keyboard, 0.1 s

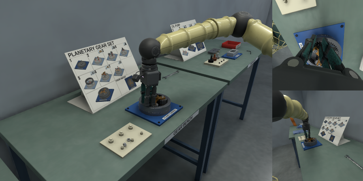R 54 451 816, 0 100 0, -37 0 93, 21. Base. Camera 530, 0 44 90, 100 0 0

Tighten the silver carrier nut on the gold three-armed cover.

> d3 s5 q12 x1
